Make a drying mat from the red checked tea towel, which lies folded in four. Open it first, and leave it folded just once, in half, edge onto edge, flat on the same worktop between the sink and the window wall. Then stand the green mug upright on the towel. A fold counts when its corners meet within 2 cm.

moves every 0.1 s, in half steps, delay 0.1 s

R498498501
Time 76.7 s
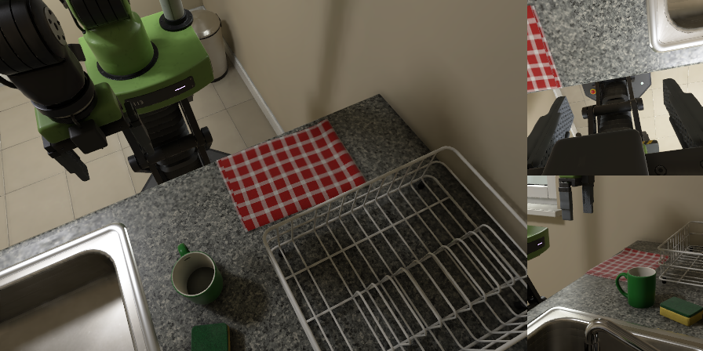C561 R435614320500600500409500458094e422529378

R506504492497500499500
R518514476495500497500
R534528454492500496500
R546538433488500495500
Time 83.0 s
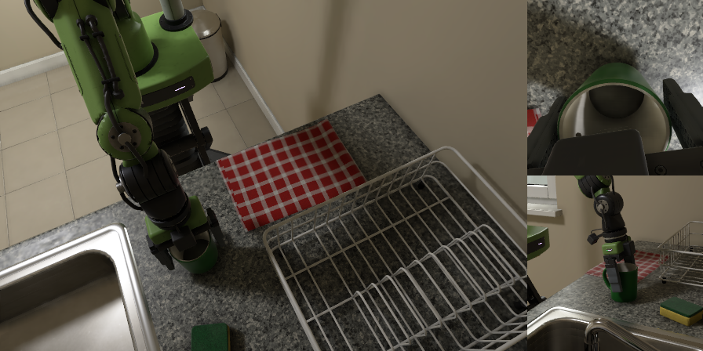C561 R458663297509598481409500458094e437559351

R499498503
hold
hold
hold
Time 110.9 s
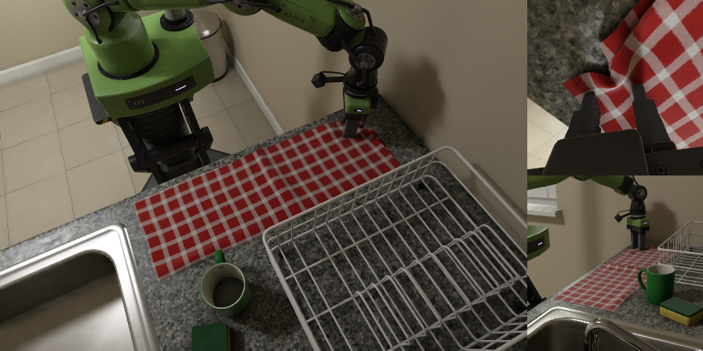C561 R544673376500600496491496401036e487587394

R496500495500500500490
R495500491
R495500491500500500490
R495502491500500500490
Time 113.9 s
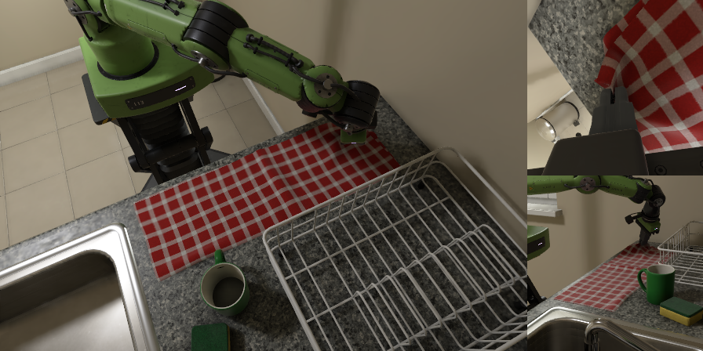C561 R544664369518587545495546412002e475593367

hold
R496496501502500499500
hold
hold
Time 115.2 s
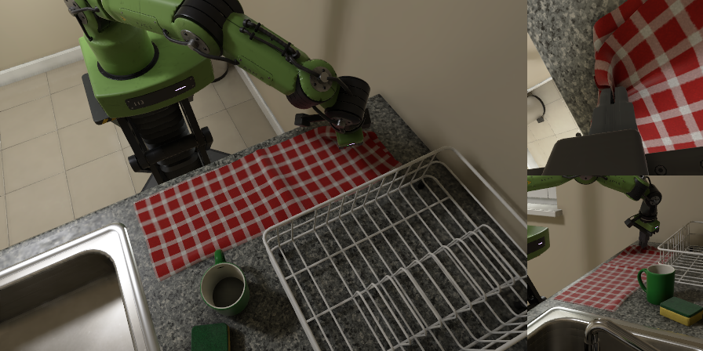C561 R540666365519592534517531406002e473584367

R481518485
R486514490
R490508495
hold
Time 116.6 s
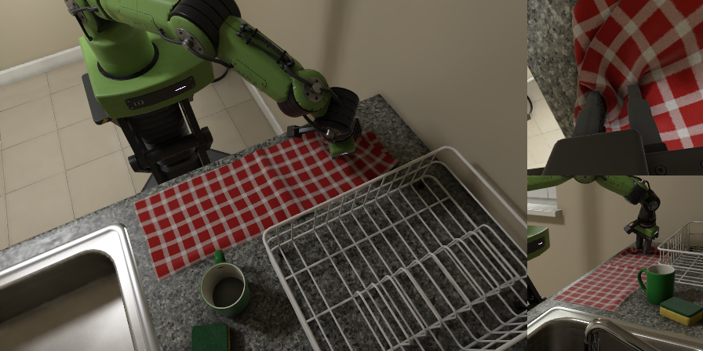C561 R536670361519593532518529406027e473585365

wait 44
R498476501
R499454503
R505448511492506500500
R511456522484512503504
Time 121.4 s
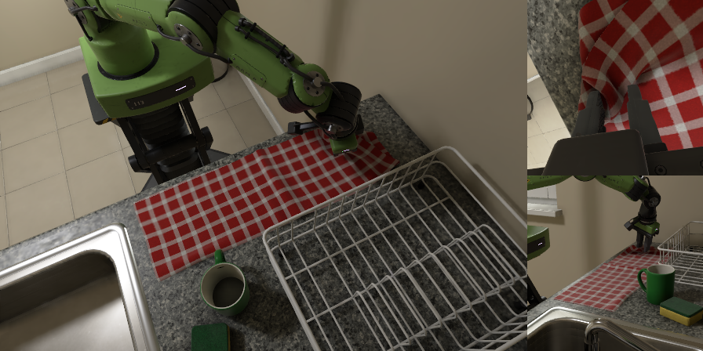C561 R537665361519593532518529406027e472582365

R516472533478514505500
R520488536474516504507
R520496536472518504500
R516496531474516504500
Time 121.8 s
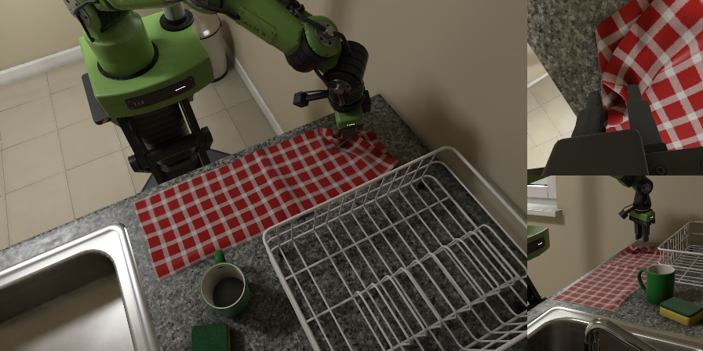C561 R541660368519597513506512401027e477570381

R512494524482512503500
R507496515490508501500
R502498506494502500500
hold
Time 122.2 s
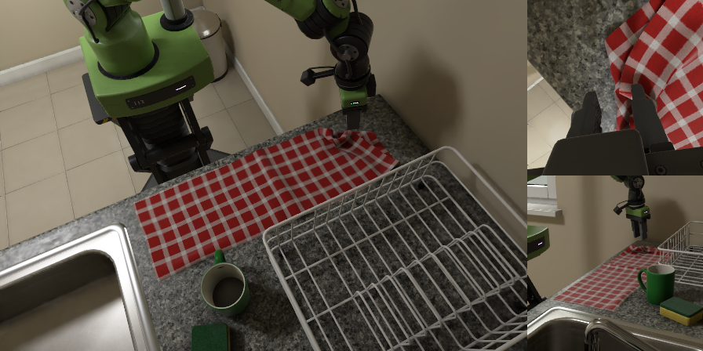C561 R544660373518598501498501400034e479568388

R497496503500500500500
hold
hold
hold
R518512503496498499500
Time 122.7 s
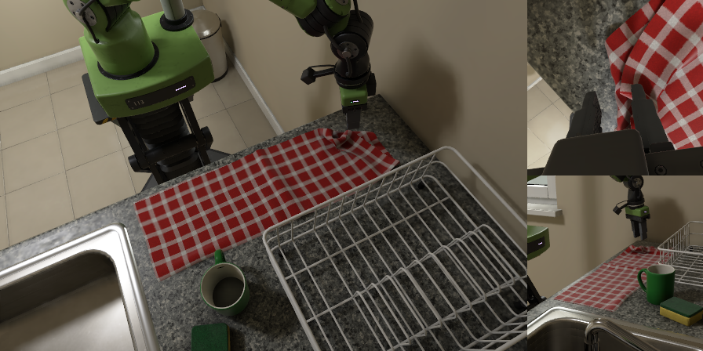C561 R544660373517598500498500400034e479568389

R539526503492496500500
R541538504490496501500
R534542502491498499500
R517538501
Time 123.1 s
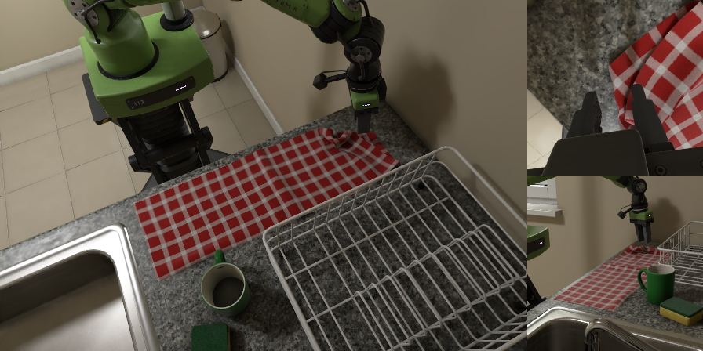C561 R553667373517598494500494400034e485581392

R502528499497500499500
R496514501
hold
R498498501
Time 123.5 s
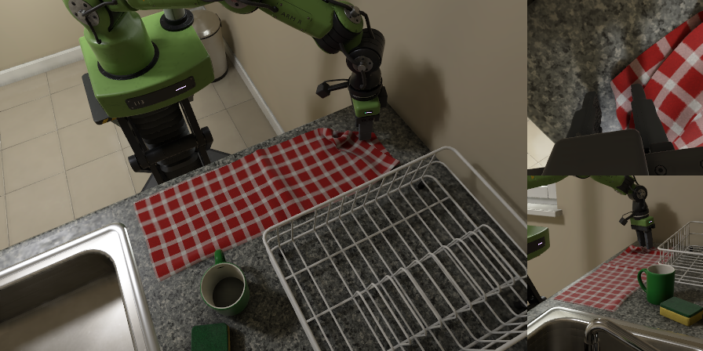C561 R553672373517598493500493400034e486585393

hold
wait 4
R496498501
R496502501
R496506501
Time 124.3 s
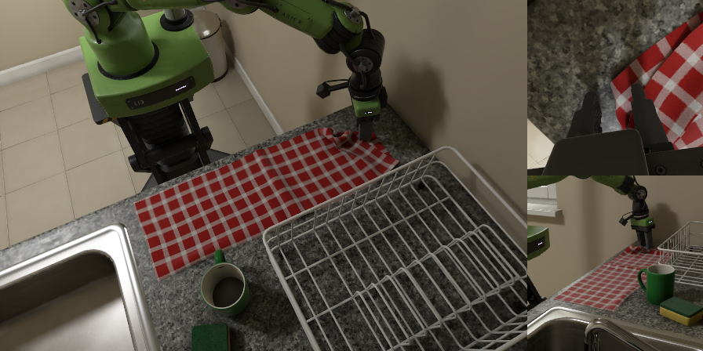C561 R553672373518598493500493400034e486585393

R496508501
R496510501
R496496501
hold
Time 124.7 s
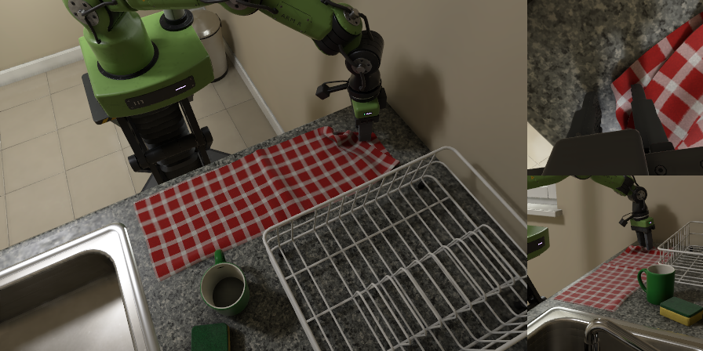C561 R553673373518598493500493400033e486586393

R498498501
hold
hold
hold
R497498499500500500493
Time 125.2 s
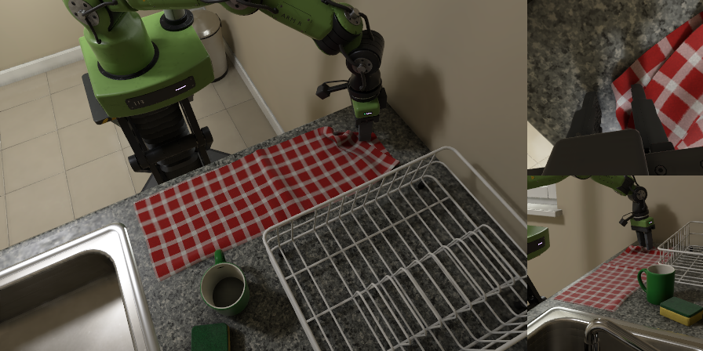C561 R553673373517598493500493400034e486585393

R496498495
R496498493500500500485
R498498492
R498498492500500500473
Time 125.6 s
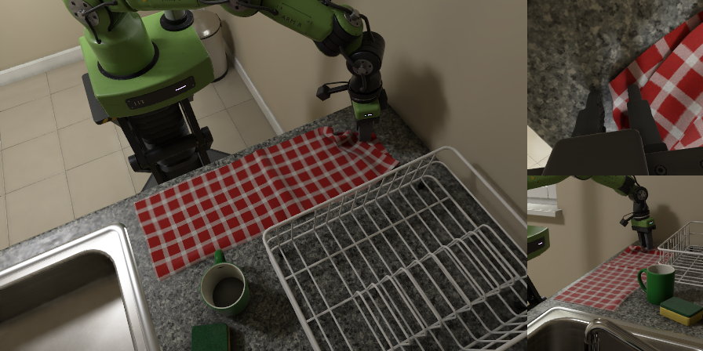C561 R553673372517598493500493400019e486586392

R498498492
R496500493
R496502493
R496502495
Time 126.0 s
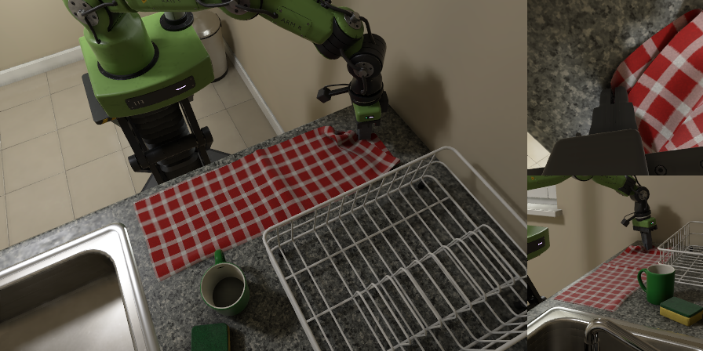C561 R553673370517598493500493400002e486587391

hold
hold
hold
R497496499507500496500
R497488499515500493500
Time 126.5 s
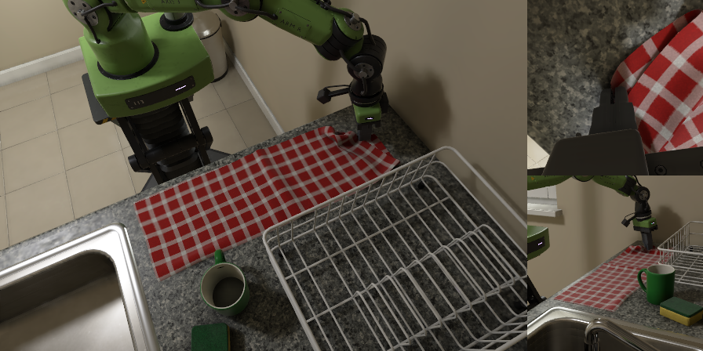C561 R553672369518598495500495400002e486587390

R495478497522500491500
R496468499529500487500
R495466497533500485500
R496468495533500485500
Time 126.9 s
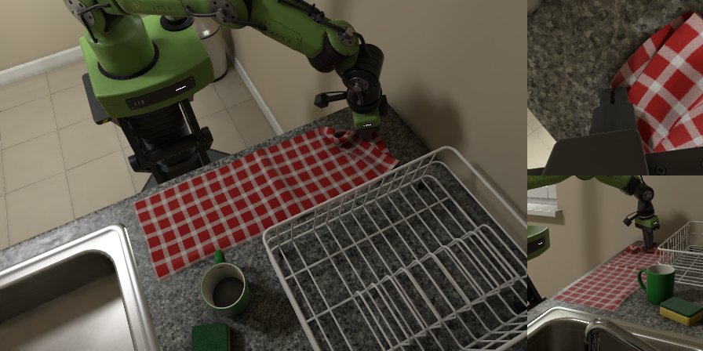C561 R553668369526596514500514401002e481584379

R496470493531500486500
R496472493531500484500
R494474494531500486500
R493476492527500487500
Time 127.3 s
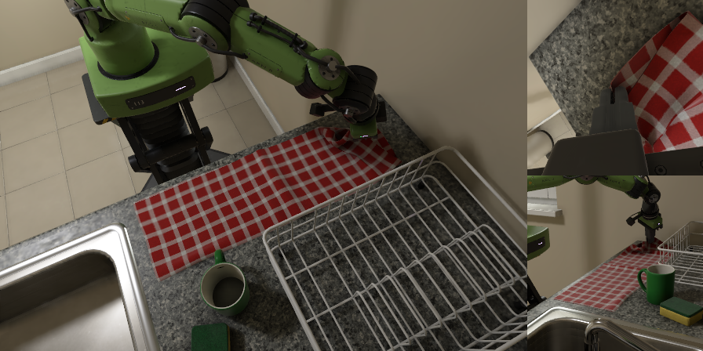C561 R553662367535587535502536407002e474587367

R494480494520500490500
R495486497513500494500
hold
hold
